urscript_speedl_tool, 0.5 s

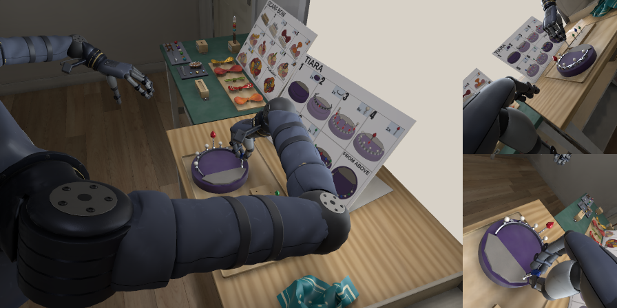R 34 625 714, 1 100 5, -62 -3 78, 7, tips 15 35 124, 24 57 125, 6 58 125, -10 42 56, -22 42 51. L -313 593 951, 34 94 -8, -91 35 22, 96, tips 15 12 123, 21 -106 124, 4 -106 125, -13 -107 122, -28 -104 102. Base. Camera 738, 0 66 75, 100 -1 0

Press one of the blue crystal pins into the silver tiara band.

speedl(in_tool([0.065, 0.205, -0.013, -0.01, -0.01, 0.00]), a=5) # right
rq_move(255) # right
set_thumb([-0.001, -0.010, 0.002]) # right
set_index([0.000, 0.003, 0.001]) # right
set_middle([0.000, 0.006, 0.002]) # right
set_ring([0.000, 0.001, 0.003]) # right
set_little([0.001, 0.000, 0.003]) # right
speedl(in_tool([0.000, 0.000, 0.000, 0.00, 0.00, 0.00]), a=5) # left
rq_move(0) # left
set_thumb([0.000, 0.000, 0.000]) # left
set_index([0.000, 0.000, 0.000]) # left
set_middle([0.000, 0.000, 0.000]) # left
set_ring([0.000, 0.000, 0.000]) # left
set_little([0.000, 0.000, 0.000]) # left
set_base([0.000, 0.000, 0.000])
